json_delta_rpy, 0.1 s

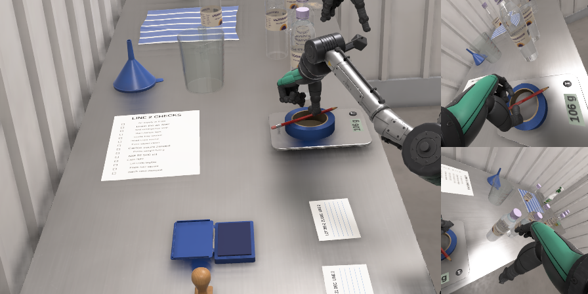R 450 88 208, 0 0 -100, 100 0 0, 96, tips 15 -12 123, 21 106 124, 4 106 125, -13 107 122, -28 104 102. L 414 276 63, -1 -6 -100, -97 26 -1, 11, tips 18 -28 106, 18 -66 108, 7 -43 74, -10 -40 65, -21 -39 59. Camera -527 1399 827, 64 -58 -50, -70 -71 -7

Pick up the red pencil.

{"left": {"position": {"x": -1.2, "y": -3.3, "z": 4.9}, "rotation": {"roll": -0.7, "pitch": 0.2, "yaw": 0.0}}}
